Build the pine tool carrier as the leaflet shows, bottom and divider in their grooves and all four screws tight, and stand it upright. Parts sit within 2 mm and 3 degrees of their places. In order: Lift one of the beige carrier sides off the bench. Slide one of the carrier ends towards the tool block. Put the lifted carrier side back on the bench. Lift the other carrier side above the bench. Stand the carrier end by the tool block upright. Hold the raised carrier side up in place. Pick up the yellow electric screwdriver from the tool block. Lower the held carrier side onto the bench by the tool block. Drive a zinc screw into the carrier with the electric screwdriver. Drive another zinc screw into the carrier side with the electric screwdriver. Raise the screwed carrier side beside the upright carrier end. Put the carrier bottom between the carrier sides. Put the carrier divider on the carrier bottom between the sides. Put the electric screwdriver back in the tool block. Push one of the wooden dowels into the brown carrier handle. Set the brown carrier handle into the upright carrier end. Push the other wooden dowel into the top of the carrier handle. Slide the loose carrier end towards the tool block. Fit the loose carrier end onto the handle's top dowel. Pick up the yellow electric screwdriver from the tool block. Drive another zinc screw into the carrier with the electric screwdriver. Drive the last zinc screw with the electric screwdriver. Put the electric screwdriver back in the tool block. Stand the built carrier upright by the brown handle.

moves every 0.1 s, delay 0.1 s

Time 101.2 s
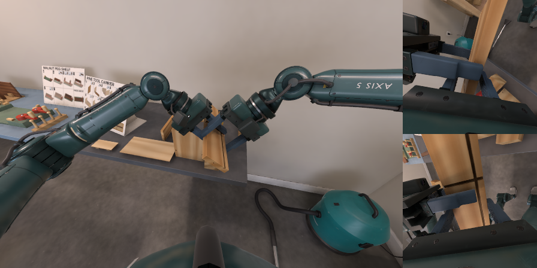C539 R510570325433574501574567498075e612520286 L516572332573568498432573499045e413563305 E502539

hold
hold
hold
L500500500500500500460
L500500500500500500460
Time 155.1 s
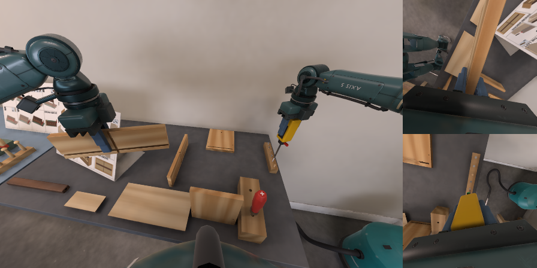C539 R587592363500600499597500524042e609530291 L440571319501600499483501599015e381538280 E502539

R500498500
R500496500
R500493500
R499491499
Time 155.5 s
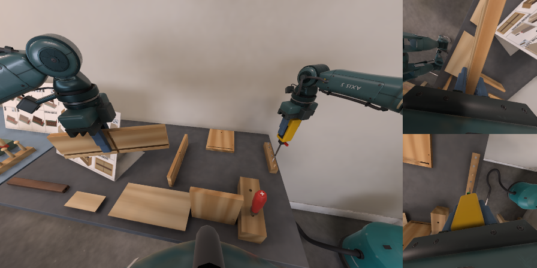C539 R587591363500600499597500524042e609530291 L440571319501600499483501599015e381538280 E502539

R499488499
R499485499
R499483499
R499481498
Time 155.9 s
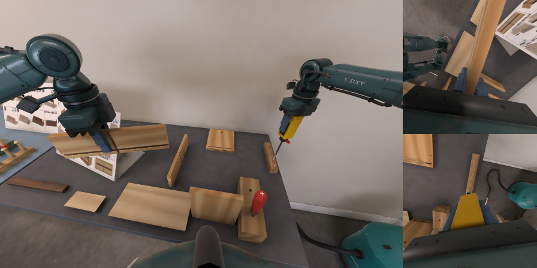C539 R586586363500600499597500524042e609528291 L440571319501600499483501599015e381538280 E502539

R499477497
R499475494500500501500
R499473491500501503500
R498471485501502505500
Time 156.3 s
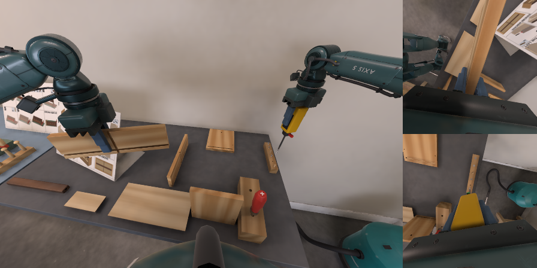C539 R586576361499600499597501524042e610524289 L440571319501600499483501599015e381538280 E502539

R497470482501502508500
R496471478501503510500
R495472476501504512500
R494474473502504513500
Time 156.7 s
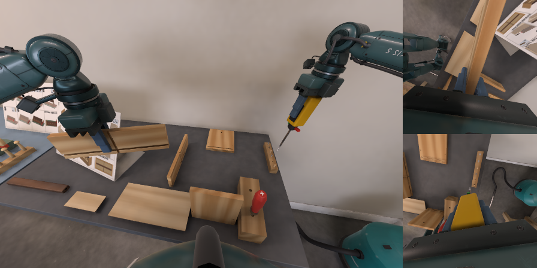C539 R584564353487599501597513520042e617522280 L440571319501600499483502599015e381538280 E502539

R493477474502504514500
R492480478501504514500
R491487483500503514500
R489493487500503514500
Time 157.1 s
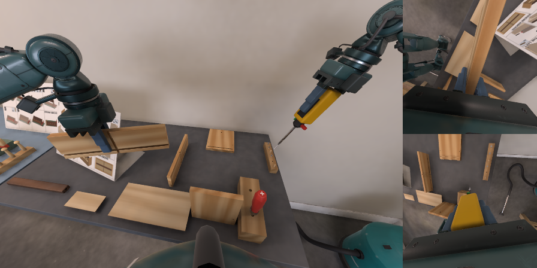C539 R581555343468594505594531515042e624525271 L440571320501600499483501599015e381538280 E502539

R489499490500503515500
R488503492500502515500e509508487
R487505495499502515500
R485504494499503514500
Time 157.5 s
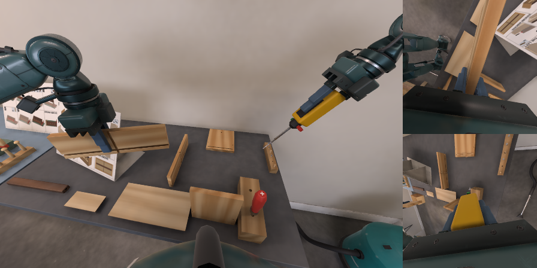C539 R576556339448585506585551512042e628529266 L440571320501600499483501599015e381538280 E502539

R485504493500503514500
R486503494500503514500
R487504495500502515500
R487505494500502515500
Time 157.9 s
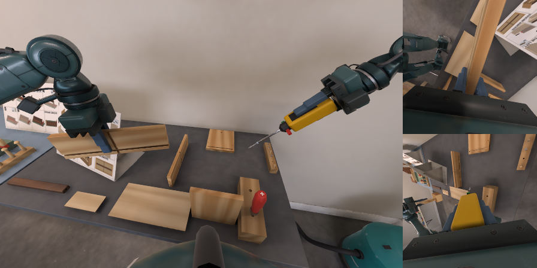C539 R569558337432573508573568508042e631534261 L440571319501600499483501599015e381538280 E502539

R486503494499503514500
R486503494499503514500
R486503495500502514500
R487504495500502514500
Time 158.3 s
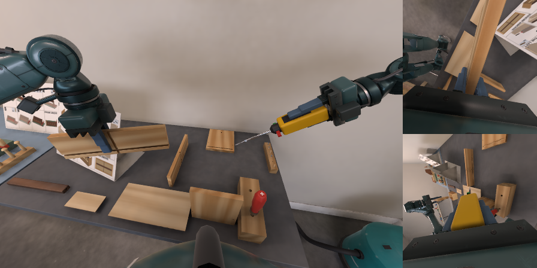C539 R563560334418557510557582505042e633538257 L440571319501600499483501599015e381538280 E502539

R488503494500502514500
R489505492500503515500
R488504493500503515500
R488502496499502514500
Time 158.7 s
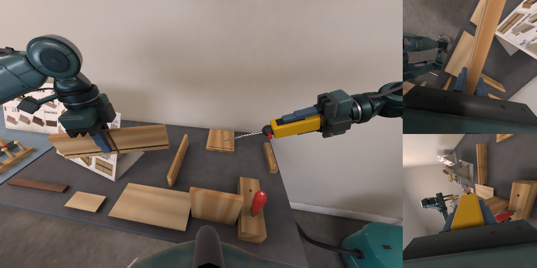C539 R557562332408538514538592503042e635542252 L440571319501600499483501599015e381538280 E502539

R487502495499502514500
R488503495500502514500
R489503494500503514500
R490502495500502513500
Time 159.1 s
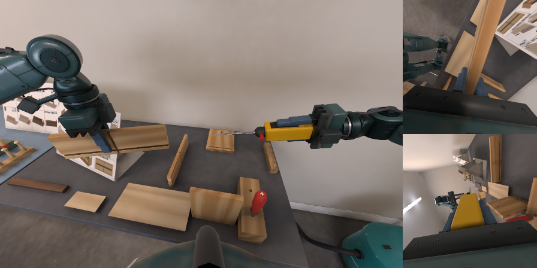C539 R552563330403518517518598501042e635545250 L440571319501600499483501599015e381538280 E502539

R491502494500502511500
R493501496500501509500
R495502497500501507500
R497500499500500504500
